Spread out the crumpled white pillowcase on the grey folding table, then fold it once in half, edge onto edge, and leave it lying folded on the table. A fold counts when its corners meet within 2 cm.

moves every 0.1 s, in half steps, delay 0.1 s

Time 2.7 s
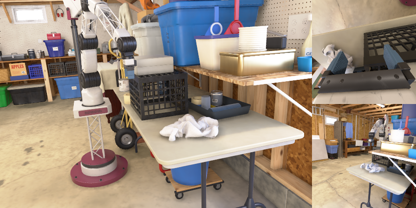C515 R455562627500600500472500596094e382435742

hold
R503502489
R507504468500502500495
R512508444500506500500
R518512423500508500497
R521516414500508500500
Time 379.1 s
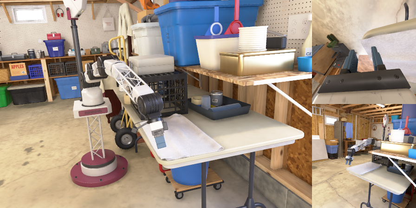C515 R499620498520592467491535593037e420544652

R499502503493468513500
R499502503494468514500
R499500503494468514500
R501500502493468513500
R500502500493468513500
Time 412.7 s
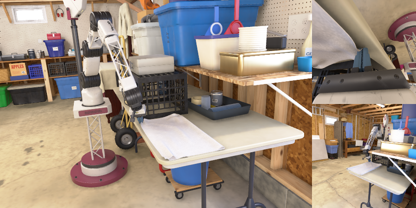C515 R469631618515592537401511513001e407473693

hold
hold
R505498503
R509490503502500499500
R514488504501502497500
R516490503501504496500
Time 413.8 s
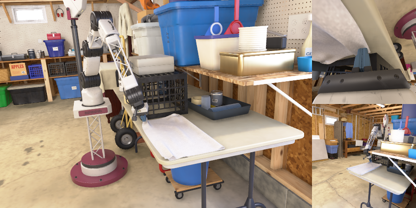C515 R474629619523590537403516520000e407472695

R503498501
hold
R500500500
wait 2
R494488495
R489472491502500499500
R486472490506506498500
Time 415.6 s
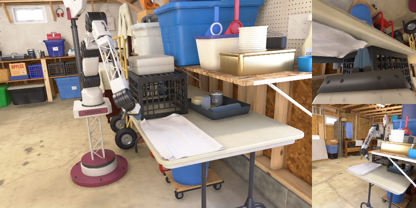C515 R466624614538577551413510549000e399474688

R487500492512512498500
R492500496508508500500
hold
hold
hold
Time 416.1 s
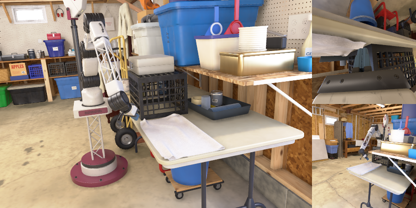C515 R463623613543572554419506558000e397476686

R503498484494498500506
R509496468486494502508
R514492450479492507500
R516488438473492508510
R516486432471490507500
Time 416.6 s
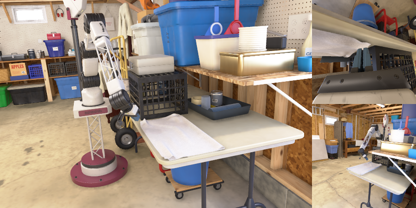C515 R464623606540578549416509554006e398476685

R518486431469490508503
R518486431469490510500
R518486429469490510504
R518490429469490508500
R520494429469490508503
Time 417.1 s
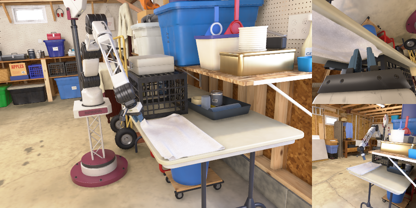C515 R469619585529592527410516541017e401478684

R520494424471490507500
R522494418473490506503
R526498408475488508500
R528502403475486508503
R528506401477486507500
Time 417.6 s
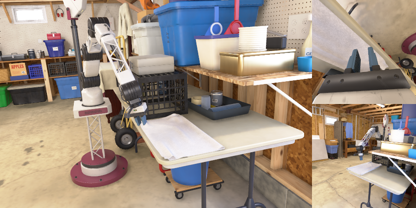C515 R474618566521597507406518529023e405484680

R530510403477486507500
R530510403477486507500
R530510401476486505505
R530510401478486505500
R530512401479486507503
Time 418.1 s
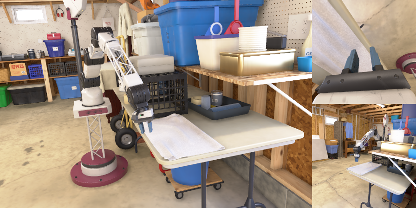C515 R483620536514598488402516511031e412505667

R530510401477486507500
R530512403477486507500
R531510404476486505500
R528508409478488505504
R521508426482490503500
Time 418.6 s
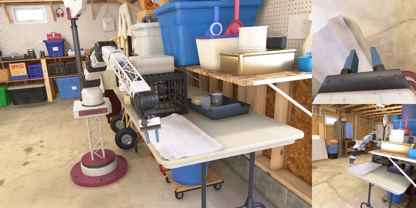C515 R490622510511595471401510495038e418529657

R517506447487492504500
R510504472
hold
hold
R500498500
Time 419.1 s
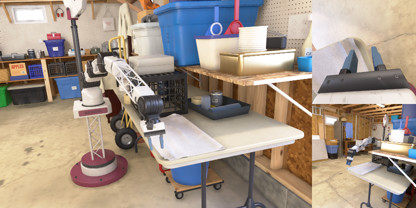C515 R493623501510593464401507490038e420538654

hold
R499498509503506497500
R498498520507514496505
R496496528510520493500
R494500535514526491509
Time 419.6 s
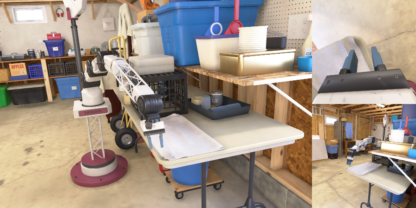C515 R493623503510594467401510497038e419535655

R494496540516530491500
R494498542516530491504
R494496542516530491500
R494494540516530491503
R494496540518530490500
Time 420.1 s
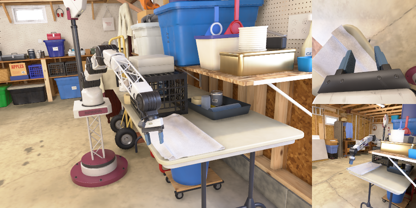C515 R491622514511597477405517526054e418525659

R494494540518530490504
R494498542516530491500
R496494541516530491504
R496498541516530491500
R495494539515528489503
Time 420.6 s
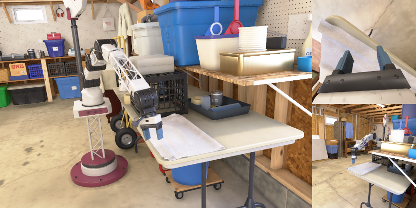C515 R490621525515598488418519555062e416516662

R495494539515528489500
R495494539518530490504
R496496541518530490500
R496496541516530491504
R495496539516530491500
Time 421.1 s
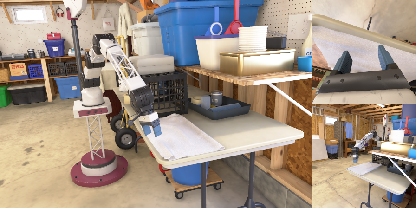C515 R489620536523597497439517578073e413507666

R497498537516528491500
R496504535516528491500
R496512535516526491500
R495526537517522493500
R495540539517518493503
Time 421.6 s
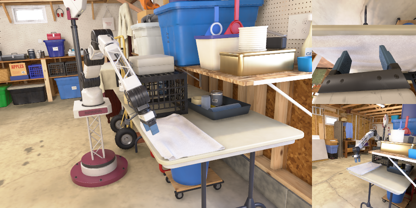C515 R488621546531595504463508592073e410502669

R495540531515514493500
R496536522511510496500
R497532511508506498500e503506491
R499526504
R500516500
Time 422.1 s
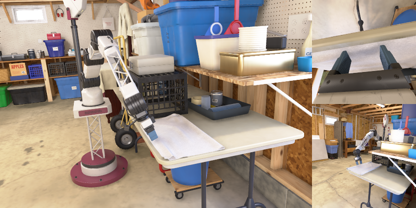C515 R487631552536593510473500596076e410504667

R501508502500500500497
R505508503500498500500
R509508503
R512508505500498500500
R514508506500498500500
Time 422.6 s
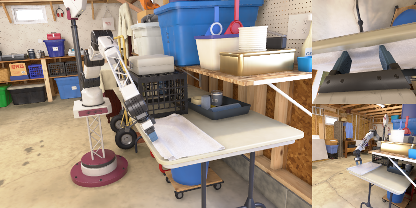C515 R488631552536593511472500596073e411504667

R514508506
R513508507500498500500
R509508503
R505504503500498500503
R503494501
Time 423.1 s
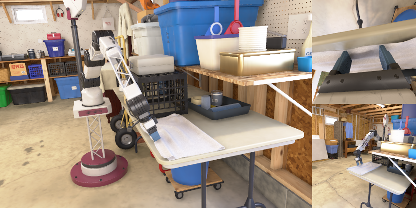C515 R491631553535593511470500596073e412504668

R500478500
R492464496
R486458494
R484462495
R484468497
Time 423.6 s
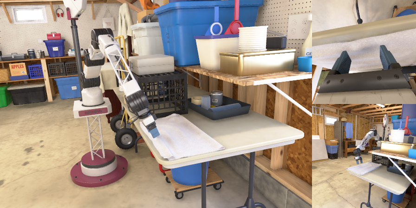C515 R489624553535593511470500595076e410500669

R489482499
hold
hold
hold
hold
R501500477494500500491
